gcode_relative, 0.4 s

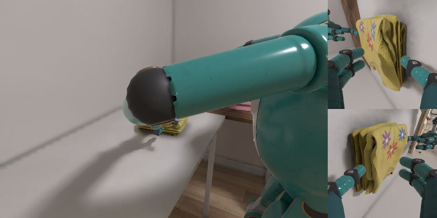R 495 -205 883, 7 86 -51, -22 51 83, 56, tips 0 -37 145, 12 36 147, -12 36 147. L 477 26 874, 17 -84 -51, 10 53 -84, 59, tips 0 39 146, 12 -37 147, -12 -37 147. Base. Camera 118 694 1229, 44 -82 -37, -88 -48 -1

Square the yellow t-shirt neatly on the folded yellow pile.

T1 G91 G1 X21.5 Y3.9 Z5.0 A0.0 B-0.9 C-0.2 S70.1
T1 M100 (thumb) 0.0 -4.5 0.1
T1 M100 (index) 0.0 4.4 0.1
T1 M100 (middle) 0.0 4.4 0.1
T2 G91 G1 X23.1 Y8.1 Z1.3 A-0.5 B-0.1 C-0.1 S72.6
T2 M100 (thumb) 0.0 3.8 0.1
T2 M100 (index) 0.0 -4.6 0.1
T2 M100 (middle) 0.0 -4.6 0.1
